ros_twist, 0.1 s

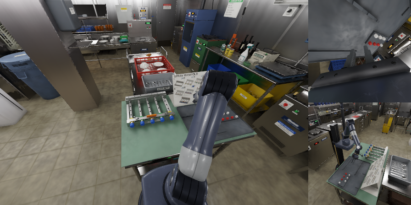R 426 -402 104, -15 -58 -80, 72 -62 32, 28. Base. Camera 22 134 722, 70 -16 -69, -22 -98 0

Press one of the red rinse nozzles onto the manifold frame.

twist: {linear: {x: -0.036, y: -0.262, z: -0.033}, angular: {x: 0.49, y: 0.45, z: 0.33}}
gripper: {position: 0.028}
cmd_vel: {linear: {x: 0.000, y: 0.000}, angular: {z: 0.00}}
